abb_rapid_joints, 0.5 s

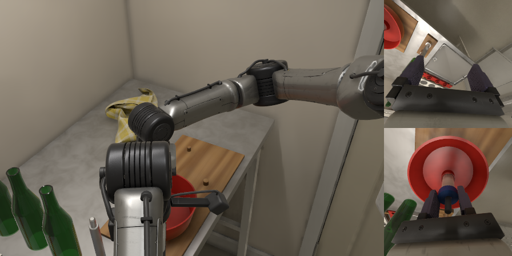R joints 35 58 -43 108 64 -94 -54, 457 -366 118, 0 0 -100, -100 -2 0, 40. L joints 73 5 -71 98 75 -109 88, 444 -73 269, 0 0 -100, 0 100 0, 94. Torso joints 586. Camera 390 266 769, -2 -79 -61, -100 3 0
T_ROB_R: MoveAbsJ [34.5,58.2,-42.9,108.1,64.4,-94.5,-53.6], vmax, fine, tool0;
T_ROB_R: g_MoveTo 40.1;
T_ROB_L: MoveAbsJ [73.3,4.9,-71.5,98.0,75.1,-108.6,88.0], vmax, fine, tool0;
T_ROB_L: g_MoveTo 94.0;
Set_torso [586.2];

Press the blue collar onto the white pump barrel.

T_ROB_R: MoveAbsJ [33.1,57.5,-43.7,106.6,62.7,-92.3,-54.3], vmax, fine, tool0;
T_ROB_R: g_MoveTo 0.9;
